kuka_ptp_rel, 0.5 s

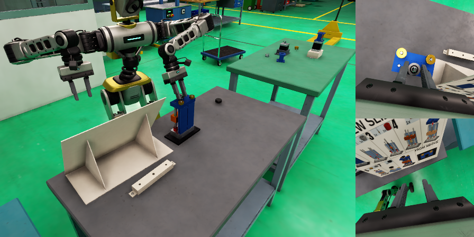R joints 106 81 -87 116 -84 99 -145, 377 -366 293, 14 0 -99, 0 -100 0, 40. L joints 106 16 -107 100 -102 77 -82, 484 31 217, 41 9 -91, 20 -98 0, 31. Torso joints 427. Base. Camera 1233 -534 703, -68 49 -55, 59 81 0

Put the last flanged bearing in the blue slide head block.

L: PTP_REL {A1 -0.15, A2 -0.03, A3 -0.19, A4 -0.05, A5 -0.29, A6 -0.11, A7 0.05}
L: GRIP(44.1)
